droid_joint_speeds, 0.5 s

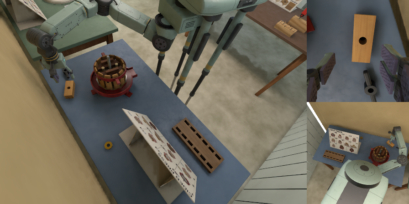R joints 51 107 -95 85 -72 88 -42, 789 -78 128, -2 0 -100, 96 -27 -2, 66. Torso joints 621. Base. Camera 695 585 840, -33 -39 -86, -87 48 12

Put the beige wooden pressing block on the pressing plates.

[-0.04, -0.09, -0.10, -0.02, -0.09, -0.11, 0.11, 0.45, 0.000, 0.000, 0.000, 0.000]
